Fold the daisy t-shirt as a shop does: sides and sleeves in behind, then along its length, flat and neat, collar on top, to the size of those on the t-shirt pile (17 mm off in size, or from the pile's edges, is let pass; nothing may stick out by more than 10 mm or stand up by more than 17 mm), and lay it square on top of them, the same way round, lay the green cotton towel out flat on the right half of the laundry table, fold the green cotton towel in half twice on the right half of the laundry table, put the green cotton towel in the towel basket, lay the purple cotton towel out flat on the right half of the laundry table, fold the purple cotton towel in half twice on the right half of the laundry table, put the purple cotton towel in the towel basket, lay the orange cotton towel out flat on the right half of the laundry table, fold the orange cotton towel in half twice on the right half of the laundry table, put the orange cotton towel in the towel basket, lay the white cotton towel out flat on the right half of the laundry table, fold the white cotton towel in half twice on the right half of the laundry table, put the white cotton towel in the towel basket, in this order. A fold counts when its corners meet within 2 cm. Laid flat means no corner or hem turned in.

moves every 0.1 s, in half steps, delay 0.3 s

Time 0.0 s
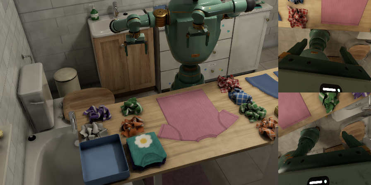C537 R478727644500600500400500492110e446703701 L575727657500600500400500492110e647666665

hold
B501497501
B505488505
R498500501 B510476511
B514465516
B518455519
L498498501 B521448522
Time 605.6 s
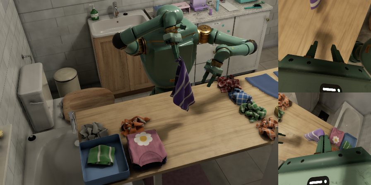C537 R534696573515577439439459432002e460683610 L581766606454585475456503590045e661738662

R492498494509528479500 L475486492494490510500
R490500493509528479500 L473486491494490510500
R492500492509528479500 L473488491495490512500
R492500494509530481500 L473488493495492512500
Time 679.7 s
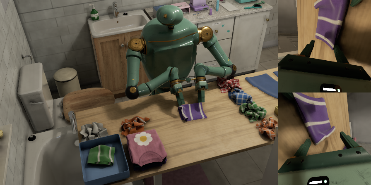C537 R545796596521564427505424435098e469771605 L576798602495567426491573567066e638788674

R505458495521496500500 L511452511515500500500
R505464495516496500500 L511458509513500501500
R505472496510498499500 L510468506508502500500
R504482499504498501503 L507482502
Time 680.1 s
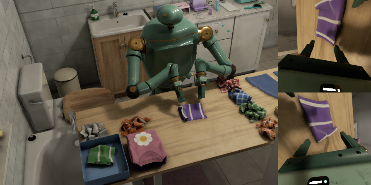C537 R546792599523573435508433427101e470768604 L577791606494572431490568572066e637787672

hold
R500498500500500500496 L500498500
hold
hold
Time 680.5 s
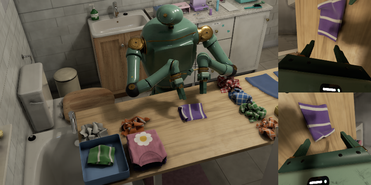C537 R547786598524578443509439421104e470763601 L580784607493576436491564577066e637784667

hold
R503502495508500500496 L505494503502498501496
R509504487515500500500 L513488503504498501500
R514506482523500500496 L521480500504500501496
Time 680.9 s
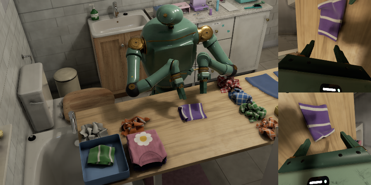C537 R547785598524578443509439421100e470763601 L580784607493576436491564577066e637784667

R515508479529498500500 L525474499504500501496
R512510478531498500496 L528472503506500500496
R513512480531498500500 L528474505506500500496
R514514482531498500496 L530472504506500500496e528468496
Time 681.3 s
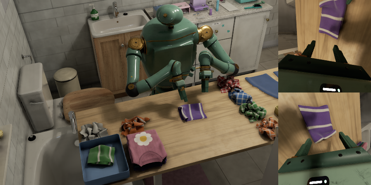C537 R549786595524585453510450414092e470763601 L583781607493578438490562578058e639782666

R512518484531498500500 L531468506506500500496e531464498
R510526483531498500496 L532466510506500500496e534458501
R507532481531500498500 L532468510506500500496e534460503
R507538479531500500496 L533466507507500502496
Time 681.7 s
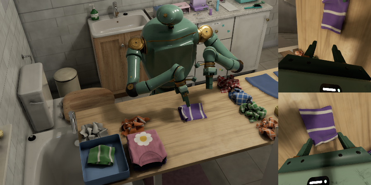C537 R552789590524594475511472405084e470763601 L589775608493581441490558581050e645775664

R505540482529500500500 L532468503507500502496
R504532486523500500496 L525474501506500500496
R504522493516500500500 L517482501504500501496
R501512498508500500496 L509490502502500499496
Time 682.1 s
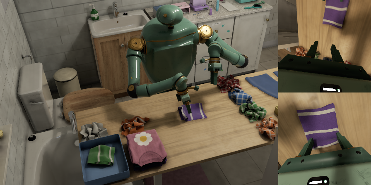C537 R554797586525597498512495401076e472766602 L596768609492583445490554584042e653766664

L502496501500500500496
R500500500498500499496
R500498500
R498498501500500500496
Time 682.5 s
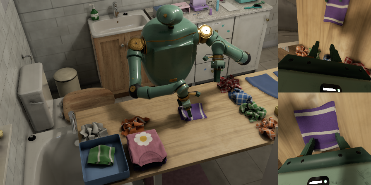C537 R554801584525597508512506401068e475768603 L599765609492585447490552585034e656760665

hold
R501500502500500500496
Re504506505
R501498502500500500496
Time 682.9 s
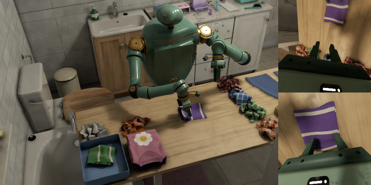C537 R554801584525596508512505401060e474768603 L599765609492585447490552585034e656760665

hold
R500500500500500500496
hold
R499500498500500500496
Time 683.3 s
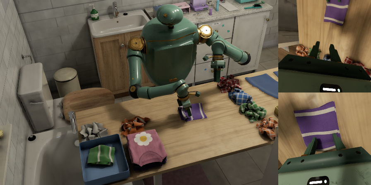C537 R554801584525596508512505401052e475768604 L599765609492585447490552585034e656760665

R498502494498500501500
R499506490496502501500
R501510487496502499500
R496510487494500500500
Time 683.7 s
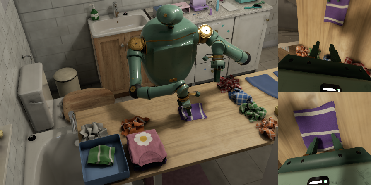C537 R554802584525596508512505401044e475768604 L599765609492585447490552585034e656760665

R487506489
R477504492496500499500
R472502495
R472500497
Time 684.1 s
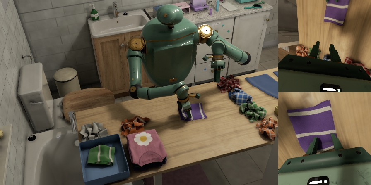C537 R554804581525597504511501401044e475769604 L599765609492585447490552585034e656760665

R472498497
R472498497
R472500497
R475500499
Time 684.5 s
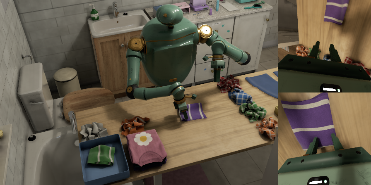C537 R548804580526597503511500401044e470770605 L599765609492585447490552585034e656760665

R473498499
R473498499
R470498498
R470496498e479502506
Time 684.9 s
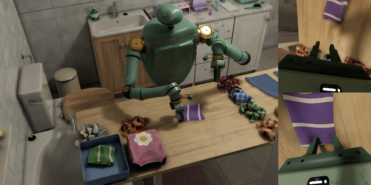C537 R542804579526597503511500401044e465770606 L599765609492585447490552585034e656761665

R472490497
R477484500496500501500
R483470507488500503500
R487458514480500503500
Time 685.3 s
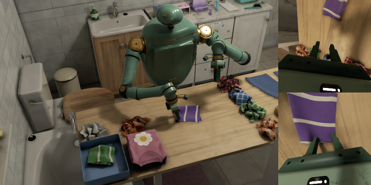C537 R536803579526597503511500401044e459770607 L599765609492585447490552585034e656761665

R489446520476502503500
R490446524478502502500
R493456519484500502500
R496472514492500502500
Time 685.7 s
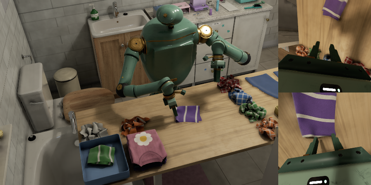C537 R533796581524597492511489401044e455767606 L599765609492585447490552585034e656760665

R500486506
hold
hold
L490508486502502499496
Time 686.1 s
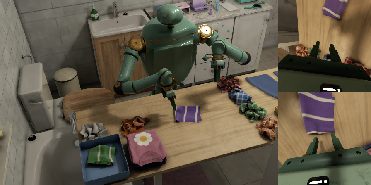C537 R531788584523596482510480403044e452761604 L599765609492585447490552585034e656761665

R499500502498500501500 L481518468504502499500
R498500501 L470528452508502498500
L463534444510504499496e447530452
L460538439510506499500e437536453
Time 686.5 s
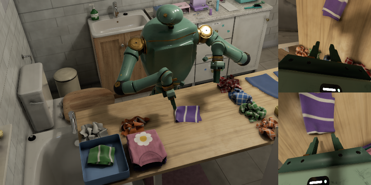C537 R531788584522596482510480403044e452761604 L598766607492585448490551585030e655761664

L460540439508504500496e436534458
L460540440510504499500e435530462
L459544441510506499496e432528463
L459544443510506497500e433522467
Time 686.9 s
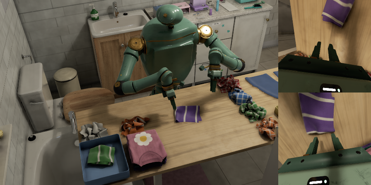C537 R531788584522596482510479403044e452761604 L590774595491589455494544589022e644767655

L460544445510506497496
L461540449510504499500
L457538452510504499497
L456540454512506499500
